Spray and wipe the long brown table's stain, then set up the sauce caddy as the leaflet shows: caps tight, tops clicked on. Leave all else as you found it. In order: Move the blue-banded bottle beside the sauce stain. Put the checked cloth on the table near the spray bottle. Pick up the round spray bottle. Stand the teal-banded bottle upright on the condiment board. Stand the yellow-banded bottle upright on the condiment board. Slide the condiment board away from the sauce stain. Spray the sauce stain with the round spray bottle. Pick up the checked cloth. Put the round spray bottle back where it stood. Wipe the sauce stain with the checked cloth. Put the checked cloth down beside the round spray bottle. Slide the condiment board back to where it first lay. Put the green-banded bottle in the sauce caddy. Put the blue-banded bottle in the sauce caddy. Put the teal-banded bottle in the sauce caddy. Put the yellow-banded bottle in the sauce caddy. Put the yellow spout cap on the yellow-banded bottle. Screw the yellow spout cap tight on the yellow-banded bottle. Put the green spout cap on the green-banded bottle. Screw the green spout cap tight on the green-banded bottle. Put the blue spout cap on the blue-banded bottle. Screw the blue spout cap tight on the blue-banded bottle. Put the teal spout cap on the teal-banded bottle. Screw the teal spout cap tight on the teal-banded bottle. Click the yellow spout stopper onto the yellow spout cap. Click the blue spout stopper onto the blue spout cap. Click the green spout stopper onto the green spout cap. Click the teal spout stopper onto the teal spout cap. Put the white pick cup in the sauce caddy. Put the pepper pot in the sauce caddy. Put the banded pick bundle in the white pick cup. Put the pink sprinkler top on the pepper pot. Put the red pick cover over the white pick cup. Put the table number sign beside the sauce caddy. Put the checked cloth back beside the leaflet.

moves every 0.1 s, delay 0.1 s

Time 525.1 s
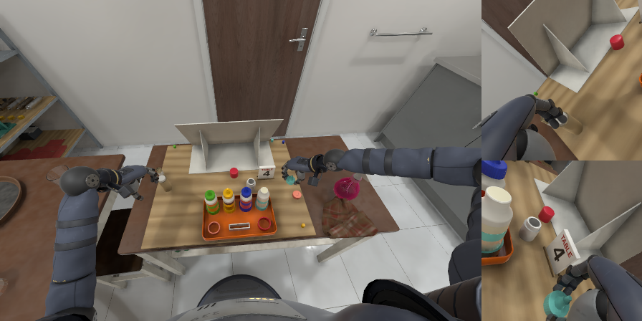C550 R550654356500600500424500565028t516524624i523566626m506567625r490543556l478542551e618560298 L415637335500600500469501405059t515490624i524416625m506416625r490459567l478461560e409626243

R467470478
R467471477499499500500
R467470477499498500500
R467470478
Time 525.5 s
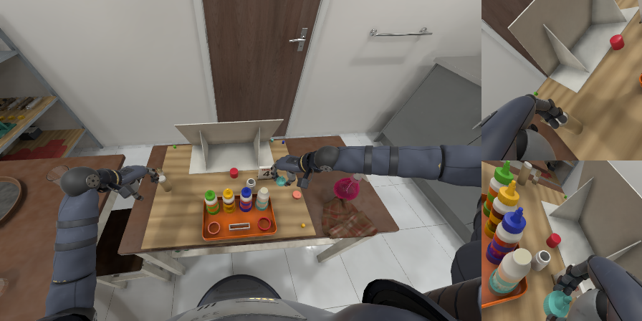C550 R536641346500600500423500563028t516524624i523566626m506567625r490543555l478542551e619559296 L415637334500600500469501405059t515490624i524416625m506416625r490459567l478461560e409626243

R467471478500498500500
R467475478
R474489482500499500500e488499513
R485509489
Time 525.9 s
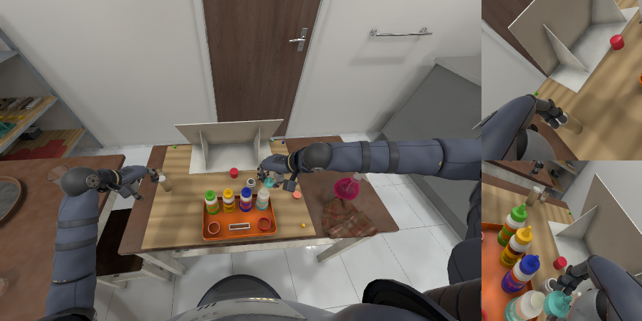C550 R523630337500600500421500562028t516524624i523566626m506567625r490543555l478542551e616557299 L415637335500600500469501405059t515490624i524416625m506416625r490459567l478461560e410626243

R494517496
R499511499
hold
hold
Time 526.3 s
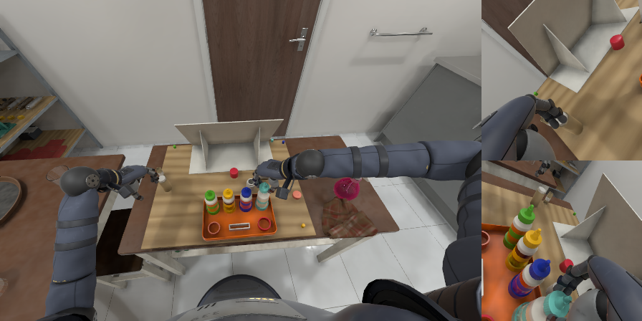C550 R520634335500600500421500561028t516524624i523566626m506567625r490543555l478542551e613560302 L415637334500600500469501405059t515490624i524416625m506416625r490459567l478461560e409626243

hold
hold
R501501501
R501503501
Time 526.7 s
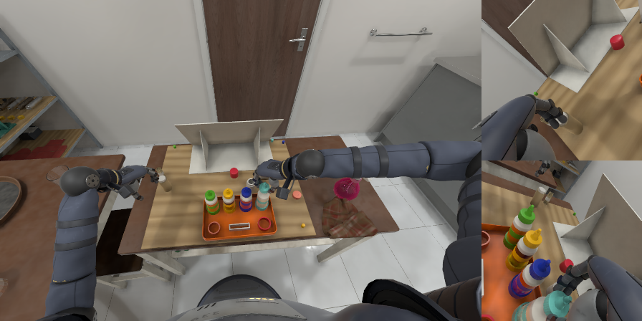C550 R520634335500600500421500561028t516524624i523566626m506567625r490543555l478542551e614560302 L415637334500600500469501405059t515490624i524416625m506416625r490459567l478461560e410626243

R500505500
R500505500
R500505500t501522494i499486496
R500506500
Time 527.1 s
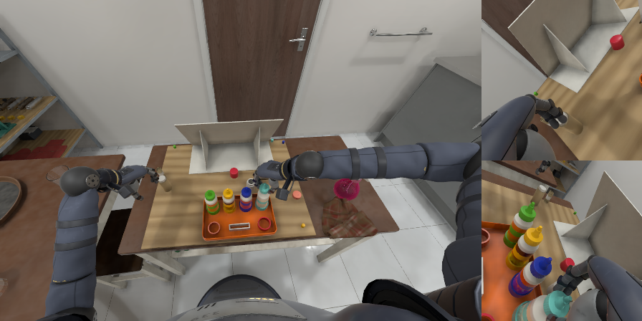C550 R521636335500600500421500561028t516524624i523566626m506567625r490543555l478542551e614561302 L415637334500600500469501405059t515490624i524416625m506416625r490459567l478461560e410626243

R500506499
R500505500
hold
hold
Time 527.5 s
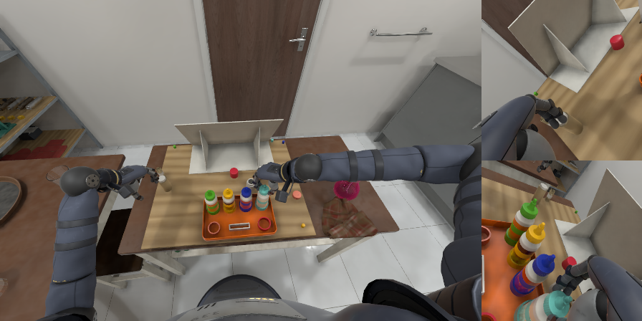C550 R520638335500600500421500561028t515524624i525566626m506567625r490543555l478542551e613562302 L415637334500600500469501405059t515490624i524416625m506416625r490459567l478461560e410626243

hold
Rt501513497i499493498m500495498
Rt500501500i500499500m500499500
Rt500499500i500501500m500501500
Rt500498500i500503500m500503500
R500500500t500498500i500504500m500504500
Rt500494500i500510500m500507500r500499502l500499501
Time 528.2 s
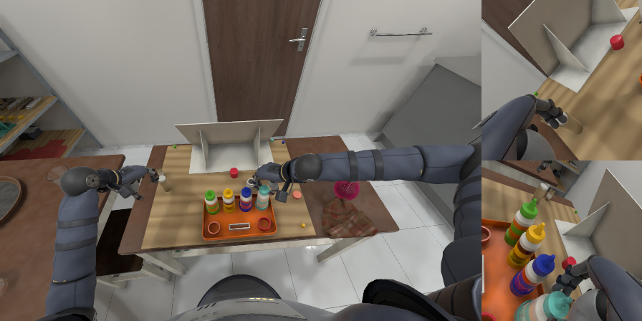C550 R520638335500600500421500561032t514521625i525567626m506569626r490543555l478542551e613562302 L415637335500600500469501405059t515490624i524416625m506416625r490459567l478461560e410626243

Rt501489500i499512500m500510500r500498504l500499504
Rt501492500r500497505l501498506
Rt500498500r500498506l500500504
Ri500501500r500500504l500500502
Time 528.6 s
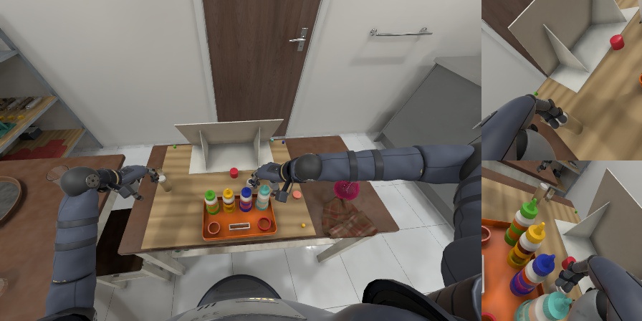C550 R520638335500600500421500561052t515512625i524579626m506579626r490541559l478540554e613562302 L415637334500600500469501405059t515490624i524416625m506416625r490459567l478461560e410626243

Rt500502500r500501504l500500502
Rr500500502
R501493500499500501500r500500502
R502478499499502503500l501500501
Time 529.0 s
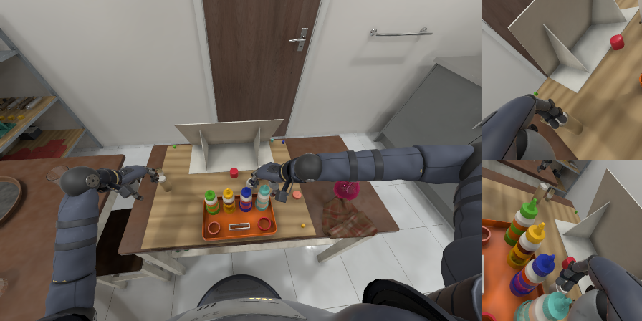C550 R520638335500600500421500561052t515513625i524580626m506580626r490541565l478540557e613562302 L415637334500600500469501405059t515490624i524416625m506416625r490459567l478461560e410626243

R504473499498507508500t500497500i500503500m500503500r500500501
R507484498496513514500
R510497498495516518500t500495500i500505500m500505500l500499501
R511505497495517520500
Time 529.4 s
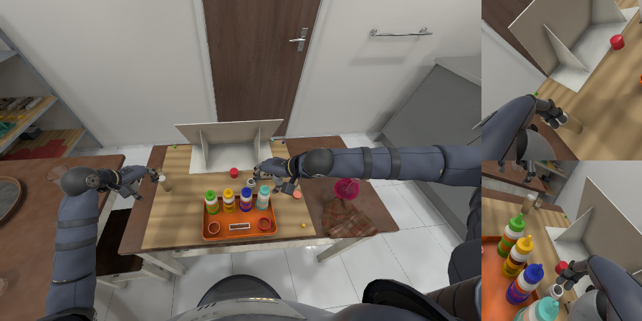C550 R522630335488599497428494569056t515511625i524583626m506582626r490541566l479540558e619560296 L416637335501600500469501405059t515490624i524416625m506416625r490459567l478461560e410626243

R510509497495518520500t500495500i500505500m500505500
R510510497495518520500
R510510497495518520500t500495500i500505500m500505500
R510511496494518520500
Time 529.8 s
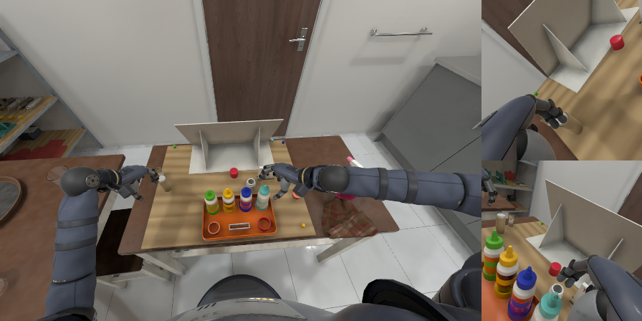C550 R525633333459591497452482586066t515506625i524588626m506588626r490541566l478539559e626568283 L415637334500600500469501405059t515490624i524416625m506416625r490459567l478461560e409626243

R510512496494518519500t500495500i500504500m500505500e506521471
R510513496495518519500e504522471
R508513496495517520500t500495500i500504500m500505500e501525470
R507513495495516519500e498528468
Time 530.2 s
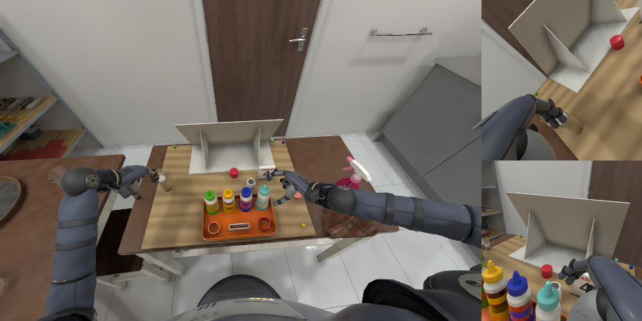C550 R528637332435576504482480596077t515501625i524593626m506593626r490541566l478539559e629577270 L415637334500600500469501405059t515490624i524416625m506416625r490459567l478461560e409626243

R507512495495517519500t500495500i500505500m500505500
R507513495495517519500
R507514495494518520500t500495500i499505500m500505500
R507515495494518520500e470549437
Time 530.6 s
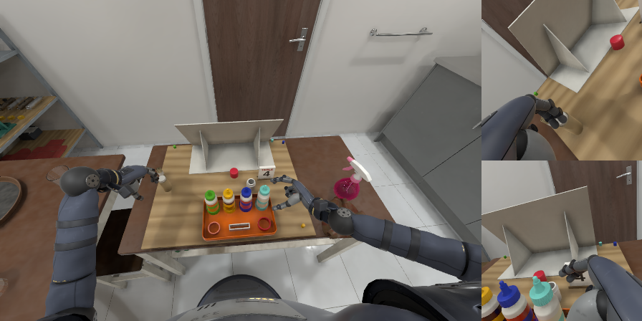C550 R531641331419556517511486598088t515495625i524598626m506598626r490541566l478539559e627591255 L415637334500600500469501405059t515490624i524416625m506416625r490459567l478461560e410626243

R506518497495517518500t500501500i500501500m500499500e458551435
R496523501497512512500t500507502i500497501m500495500r500500499e454544455
R483522506499506506500t500505500i500497500m500496500r500499500e459535482
R473516511m500496500e471525505
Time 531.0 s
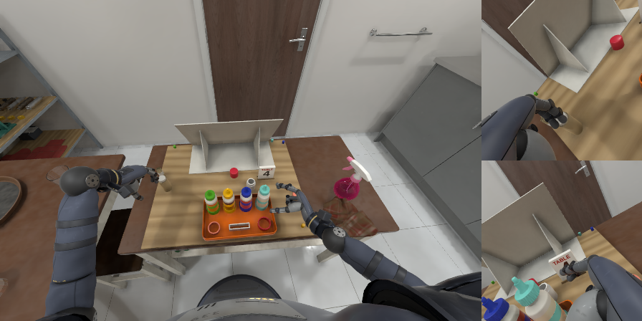C550 R532648331413537533535499594089t515495625i524601626m506599626r490541566l478539559e612610232 L415637335500600501469501405059t515490624i524416625m506416625r490459567l478461560e409626243

R474509511499501500500t500500499i500499499m500496500r500500501e484516515
R485503507t500502499i500498499m500496499e494507512
Rt500504500i500497500m500495500e499502505
Rt500504500i500496500m500495500
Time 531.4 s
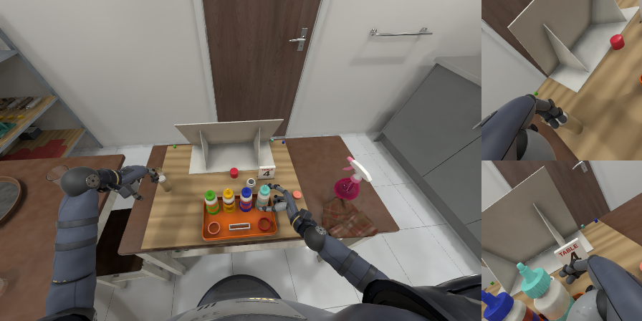C550 R522653334413535534537501593081t515499625i523597626m506593625r490540566l478539559e603618234 L415637334500600500469500405059t515490624i524416625m506416625r490459567l478461560e410626243

Rt500505500i500495500m500495500
Rm500495500
Rt500504500i500496500m500495500
Rt500504500i500495500m500495500
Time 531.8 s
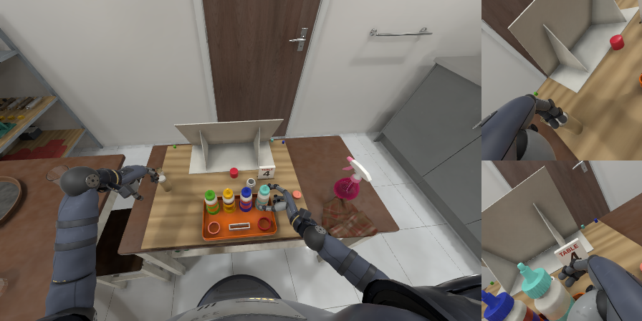C550 R522653334413536534537500593070t515504624i523591625m506587625r490540566l478539559e603618235 L415637334500600500469501405059t515490624i524416625m506416625r490459567l478461560e410626243

Rt500504500m500495500
Rt500504500i500496500m500495500
Rt500504500i500495500m500495500
Rt500504500m500495500
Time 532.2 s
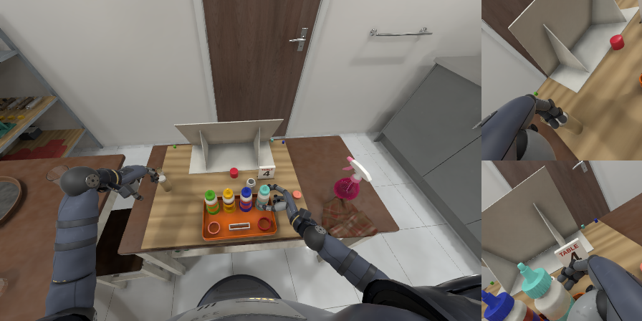C550 R522653334413536534537500593060t515509624i523586625m506581625r490540566l478539559e603618235 L415637335500600501469501405059t515490624i524416625m506416625r490459567l478461560e409626243

Rt500504500i500495500m500495500
Rt500504500i500495500m500495500
Rt500504500i500495500m500495500
Rt500504500i500495500m500495500
